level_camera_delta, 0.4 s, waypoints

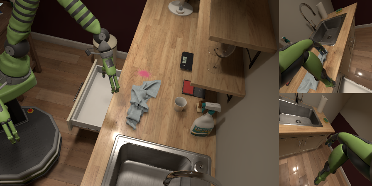R -444 954 528, 0 100 0, 54 0 -84, 118, tips 15 -28 141, 23 110 144, 6 110 144. L -64 1016 849, 0 100 0, -52 0 85, 102, tips 15 18 143, 23 -100 144, 6 -100 144. Camera 2098, 8 79 61, 100 -10 0

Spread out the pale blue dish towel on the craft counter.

R501500499500500500500 L529517466502528499475t500492500i500519500m500519500
